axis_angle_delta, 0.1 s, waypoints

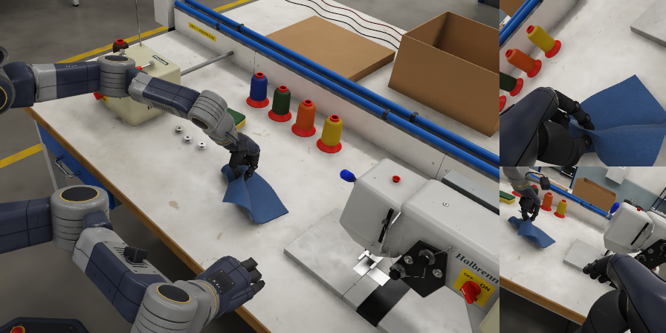R 589 -162 1041, -4 32 -95, 69 69 21, 96, tips 15 -12 123, 21 106 124, 4 106 125, -13 107 122, -28 104 102. L 622 259 923, -10 -8 -99, -79 -59 13, 0, tips 15 -43 122, 24 -55 124, 7 -45 63, -10 -43 56, -22 -42 51. Camera 607 -636 1745, 3 75 -66, 100 1 6

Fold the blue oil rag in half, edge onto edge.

right position: 0.1 0.0 -0.1
left position: 2.1 -0.9 -0.4; rotation: -0.55 0.56 0.62 12.8; thumb: 0.3 -1.7 -0.8; index: -0.4 1.7 -0.8; middle: 0.0 0.0 0.1; ring: 0.0 0.0 0.0; little: 0.1 0.1 0.1
